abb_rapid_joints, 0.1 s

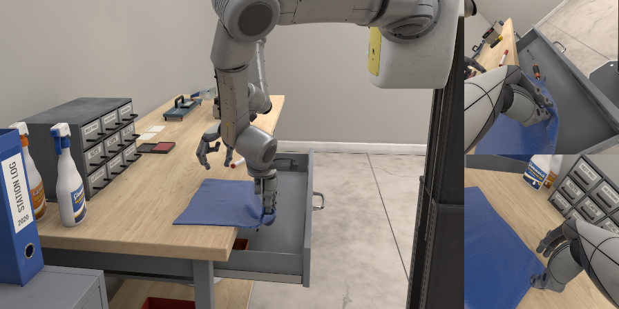R joints 88 26 -128 105 17 -49 128, 579 16 224, 0 0 -100, 95 32 0, 44, tips 14 21 134, 25 80 135, 7 81 135, -11 43 71. L joints 83 54 -133 109 -153 -6 -146, 395 217 179, 0 0 -100, -2 100 0, 0, tips 17 -39 135, 29 -52 135, 6 -54 136, -12 -46 60. Torso joints 929. Camera 281 1288 688, 18 -93 -32, -98 -18 -3
T_ROB_R: MoveAbsJ [87.9,26.3,-128.3,105.3,16.8,-49.0,127.6], vmax, fine, tool0;
T_ROB_R: g_MoveTo 43.6;
T_ROB_R: Set_thumb [13.7,20.8,134.0];
T_ROB_R: Set_index [25.5,80.4,135.3];
T_ROB_R: Set_middle [6.7,80.8,135.3];
T_ROB_R: Set_ring [-10.7,43.2,71.1];
T_ROB_L: MoveAbsJ [83.0,54.4,-132.8,109.3,-153.2,-6.3,-145.8], vmax, fine, tool0;
T_ROB_L: g_MoveTo 0.0;
T_ROB_L: Set_thumb [16.6,-39.3,135.5];
T_ROB_L: Set_index [29.0,-52.3,135.0];
T_ROB_L: Set_middle [5.7,-53.9,135.6];
T_ROB_L: Set_ring [-11.5,-46.4,60.1];
Set_torso [928.8];

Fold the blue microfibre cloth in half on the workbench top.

T_ROB_R: MoveAbsJ [87.0,24.8,-127.0,102.5,22.9,-52.5,130.2], vmax, fine, tool0;
T_ROB_R: g_MoveTo 43.8;
T_ROB_R: Set_thumb [13.2,20.3,133.8];
T_ROB_R: Set_index [25.2,80.3,135.1];
T_ROB_R: Set_middle [6.8,81.4,135.6];
T_ROB_R: Set_ring [-10.8,43.7,70.7];
T_ROB_L: MoveAbsJ [83.2,54.5,-132.9,109.5,-153.1,-6.3,-145.7], vmax, fine, tool0;
T_ROB_L: Set_thumb [20.5,-72.8,121.3];
T_ROB_L: Set_index [21.7,-38.7,129.1];
T_ROB_L: Set_middle [5.0,-39.4,127.6];
T_ROB_L: Set_ring [-11.5,-46.2,60.3];
Set_torso [925.9];
